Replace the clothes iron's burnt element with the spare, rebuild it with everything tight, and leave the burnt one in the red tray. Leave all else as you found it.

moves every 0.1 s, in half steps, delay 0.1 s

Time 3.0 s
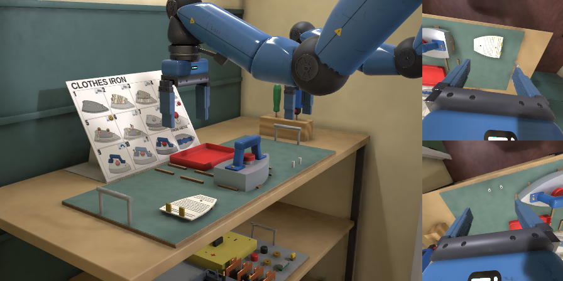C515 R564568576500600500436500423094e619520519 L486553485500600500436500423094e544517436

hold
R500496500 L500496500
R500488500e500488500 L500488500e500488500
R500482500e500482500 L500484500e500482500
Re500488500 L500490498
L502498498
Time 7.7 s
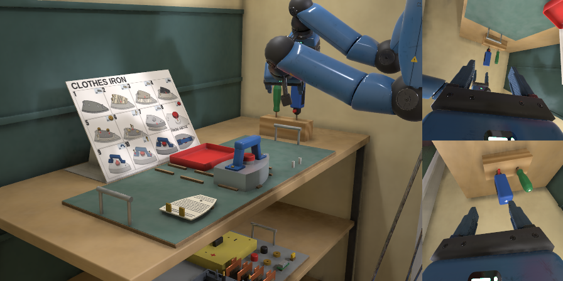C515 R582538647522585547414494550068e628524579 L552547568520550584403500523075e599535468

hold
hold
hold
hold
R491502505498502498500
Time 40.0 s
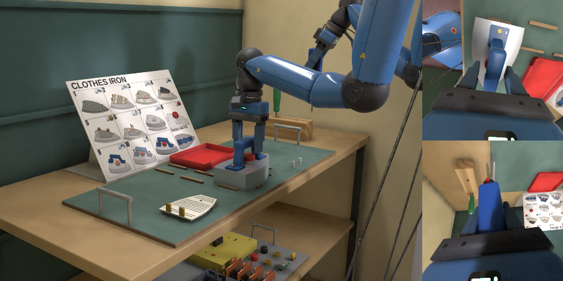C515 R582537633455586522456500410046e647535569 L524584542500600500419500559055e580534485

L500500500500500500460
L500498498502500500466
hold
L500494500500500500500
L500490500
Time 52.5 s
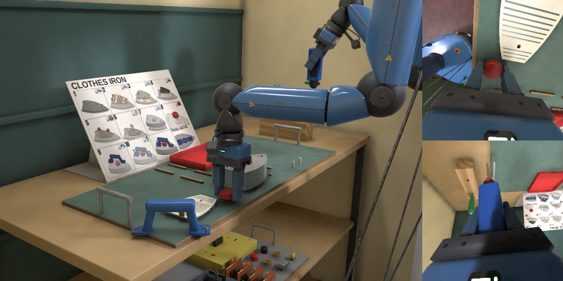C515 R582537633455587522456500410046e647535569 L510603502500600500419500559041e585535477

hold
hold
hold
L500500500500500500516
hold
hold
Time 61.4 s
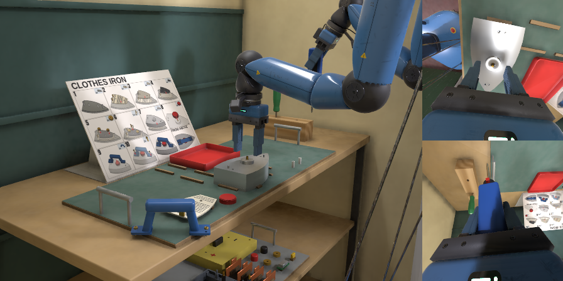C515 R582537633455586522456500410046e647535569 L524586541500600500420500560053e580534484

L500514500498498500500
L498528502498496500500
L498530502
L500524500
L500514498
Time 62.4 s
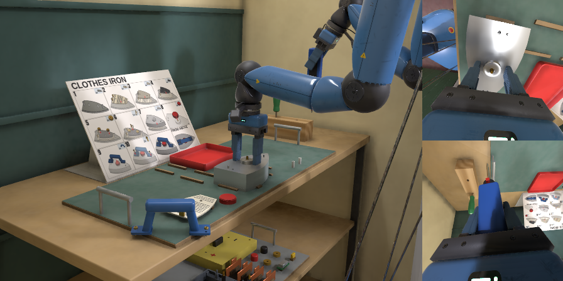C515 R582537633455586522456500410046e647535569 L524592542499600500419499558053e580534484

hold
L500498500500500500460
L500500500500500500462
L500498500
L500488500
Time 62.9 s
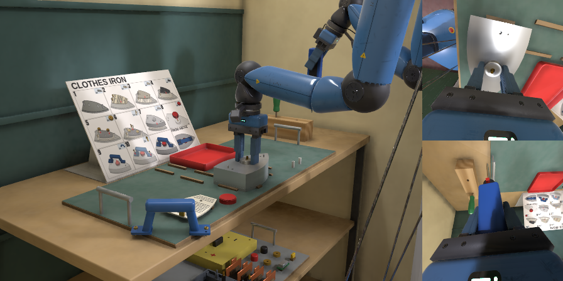C515 R583537633455586522456500410046e647535569 L524592542500600500419500558037e580534485

L500478500
L500472500
L502472498
L500480498
hold
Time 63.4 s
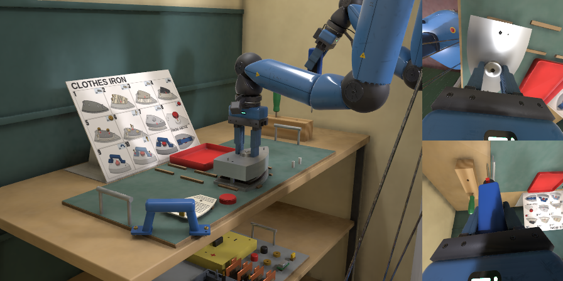C515 R582537633455586522456500410046e647535569 L524587542500600500419500558037e580534485

L500498500
hold
L500496500
L502482500
L502466500
L500452500
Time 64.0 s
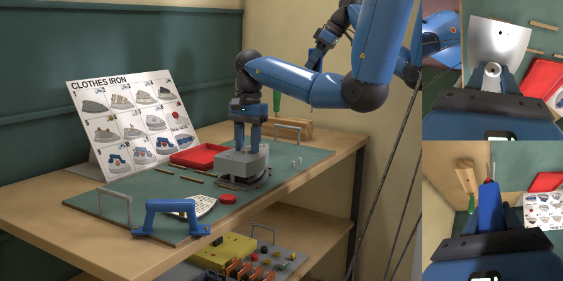C515 R582537633455587522456500410046e647535569 L524583542500600500419500558037e580534485

L494444495500496500500
L476456483500484500500
L453474473500470500500
L432490458500458500500
L417498449500450500500
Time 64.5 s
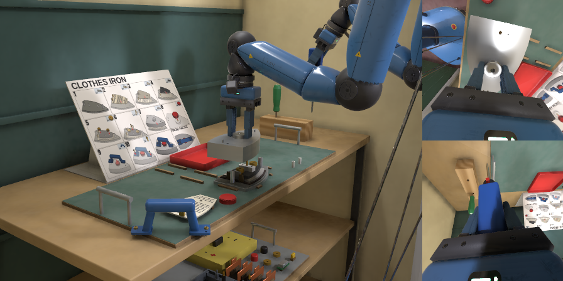C515 R583537633455586522456500410046e647535569 L514574536500600500408500540037e575533487

L408498443500444500500
L406496441498442502500
L408496441498444502500
L410494442500444502500
L410496442500444502500
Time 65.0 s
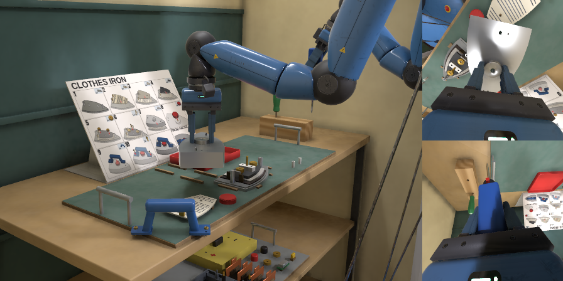C515 R582537633455586522456500410046e647535569 L489573520500600500401500487037e560530488

L410500440500444500500
L410498440500442500500
L408496443500442502500
L411498446498446502500
L417500449498448502500
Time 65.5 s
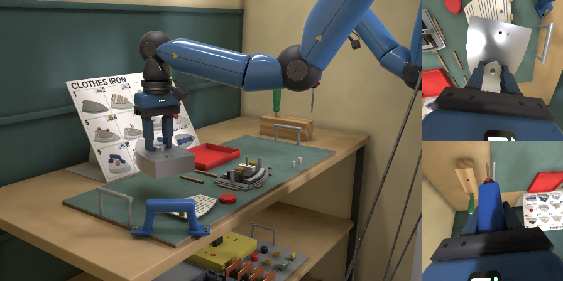C515 R582537633455586522456500410046e647535569 L463574504501600500422500437037e541521487

L432510460500456502500
L449524470500466500500
L470546483500482500500
L487562490500494502500
L498566496
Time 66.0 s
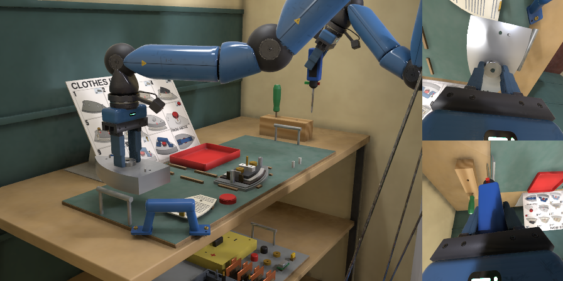C515 R582537633455587522456500410046e647535569 L451584497501600500441500419037e529512485

L500558498
L500542500
L500526502
L500512502
hold
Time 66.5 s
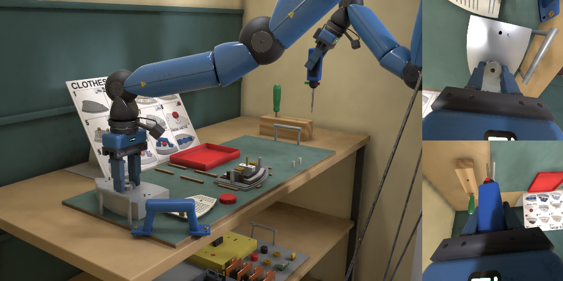C515 R582537633455587522456500410046e647535569 L451594496500600500441500419037e526509485

hold
L502500500500500500515
hold
hold
hold
hold
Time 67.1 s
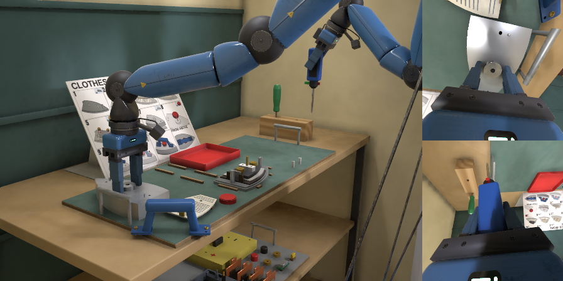C515 R582537633455587522456500410046e647535569 L451595496500600500441500419052e526509485

hold
L500498500
L502484498
L506472501500502500504
L521470510500512500500
L538474522500524500500
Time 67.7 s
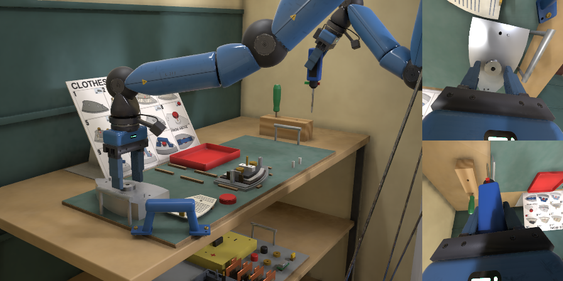C515 R582537633455587522456500410046e647535569 L452591497500600500440500420052e530513485

L561486535500536500500
L577494547500546500500
L587498554500552500500
L586500556500554498500
L588498556500554498500
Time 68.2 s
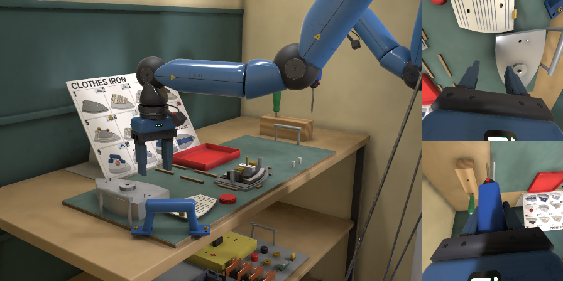C515 R582537633455587522456500410046e647535569 L471588509499600500413499450056e550526488

L590496556500556500500
L590496556500556500500
L590496556500556498500
L590498556500554498500
L591500554500554498500
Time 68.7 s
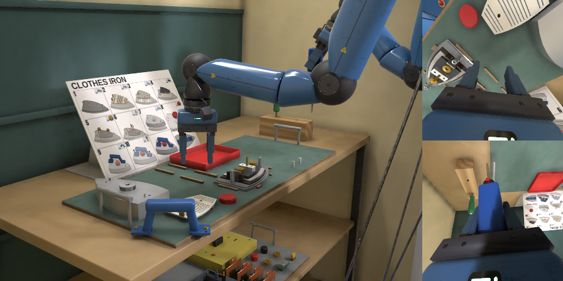C515 R582537633455587522456500410046e647535569 L493587523499600499400499496056e565531488

L589498554500556498500
L587494552502554498500
L578494545502546500500
L564498537500540500500
L547500527500530498500
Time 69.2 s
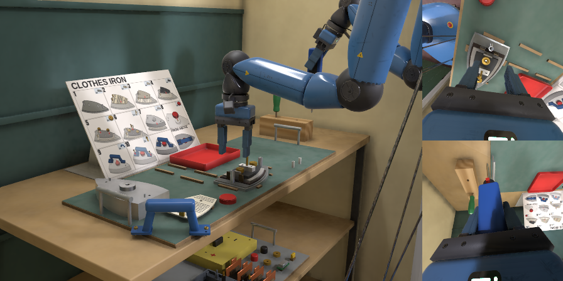C515 R582537633455587522456500410046e647535569 L518586538499600500412499548056e579534485

L528500519500518498500
L513500510500508498500
hold
hold
L500514498502500500500
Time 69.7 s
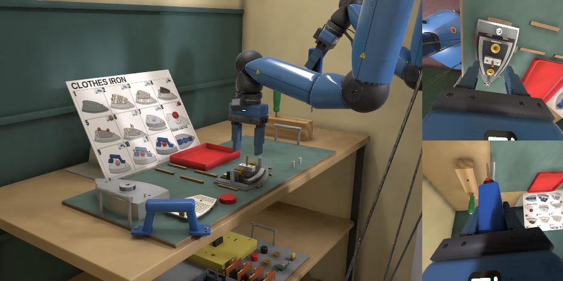C515 R582537633455587522456500410046e647535569 L524586542500600499419500558056e580534485

L500528498
L500536498500502500500
L500540500
L500536500
L500526500
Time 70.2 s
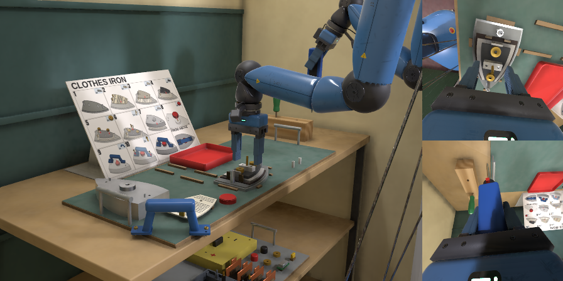C515 R582537633455586522456500410046e647535569 L524594541500600500419500559056e580534484

L500512498
hold
hold
L500500500500500500460
L500500500500500500460
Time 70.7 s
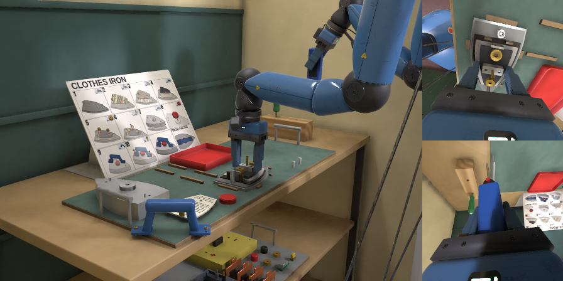C515 R583537633455586522456500410046e647535569 L524597541500600500419500559056e580534484

L500498500500500500460
hold
L500500500500500500460
L500500500500500500490
L500498500500500500490
L502486500500500500490
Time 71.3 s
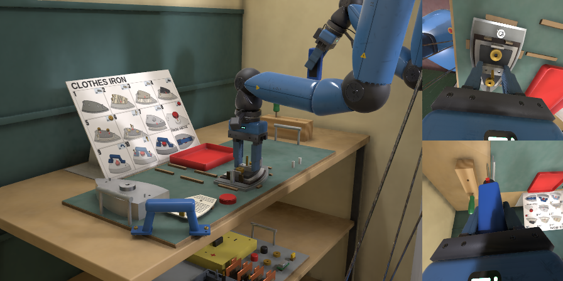C515 R582537633455586522456500410046e647535569 L524597541500600500419500559043e580534485

L502476500
L502484500
hold
hold
hold
L500498498
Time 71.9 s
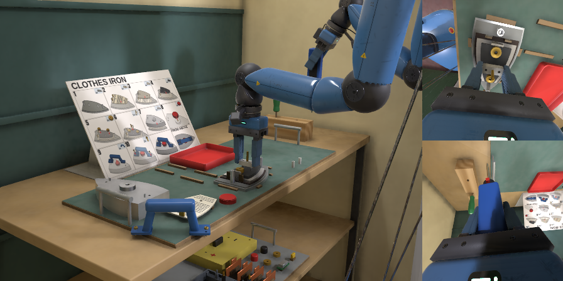C515 R582537633455586522456500410046e647535569 L524594541500600500419500559043e580534484

hold
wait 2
L498486498
L492474495
L476476483
L459484469
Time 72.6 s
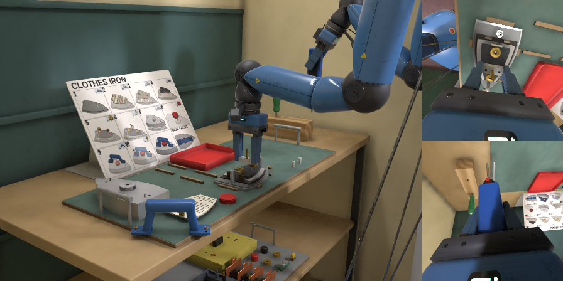C515 R583537633455586522456500410046e647535569 L523590540500600500419500559043e580534485

L443492455
L430498446
L420500439
L417498436
L424500443
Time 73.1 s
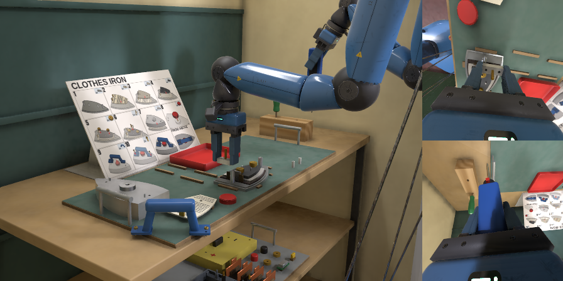C515 R582537633455586522456500410046e647535569 L504589527501600500419501559043e571533486

L437506453
L457526467
L474546479
L489554489
L496550498
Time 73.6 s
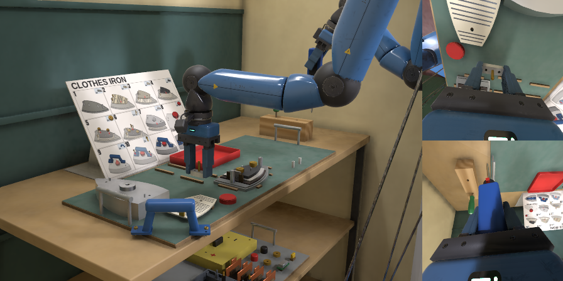C515 R582537633455587522456500410046e647535569 L491596517501600500419501559043e564531486

L500538500
L500524498
L500510498
hold
hold
